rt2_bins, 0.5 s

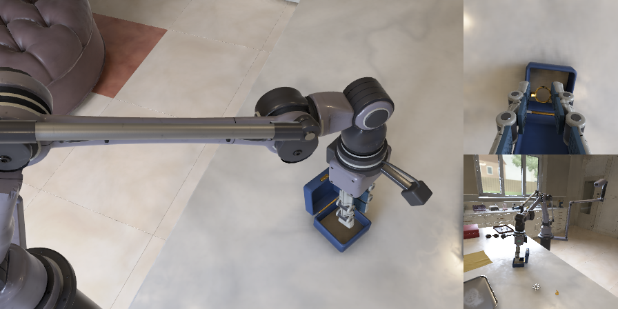R 561 -105 962, 5 -10 -99, -93 -37 -1, 25. Camera 309 -343 1567, 15 57 -81, 93 -36 -8

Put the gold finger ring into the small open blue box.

0 120 127 123 128 128 126 225
